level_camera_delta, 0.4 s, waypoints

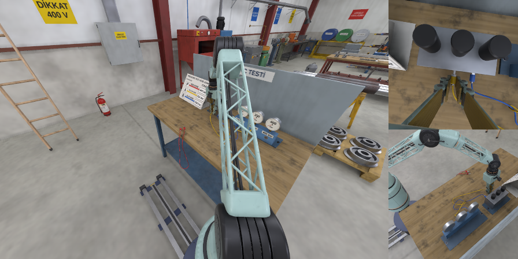R 185 648 1096, 9 99 7, 65 0 -76, 15. Base. Camera 716, 0 62 78, 100 0 0

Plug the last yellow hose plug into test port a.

R514500511501499499493 B500500501
